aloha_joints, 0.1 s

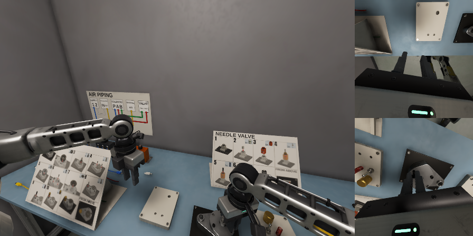R joints 73 11 -88 84 74 -88 -152, 436 12 90, 0 0 -100, -70 71 0, 9. L joints 104 86 -100 124 93 -92 38, 328 357 213, 0 0 -100, 0 -100 0, 35. Torso joints 467. Base. Camera 121 46 563, 82 47 -33, 49 -87 0
[1.821, 1.508, -1.754, 2.166, 1.624, -1.614, 0.658, 0.32, 1.280, 0.186, -1.528, 1.462, 1.289, -1.528, -2.648, 0.08, 0.467, 0.000, 0.000, 0.000]

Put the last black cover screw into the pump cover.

[1.821, 1.508, -1.754, 2.166, 1.624, -1.614, 0.658, 0.32, 1.276, 0.186, -1.529, 1.459, 1.287, -1.525, -2.649, 0.00, 0.467, 0.000, 0.000, 0.000]
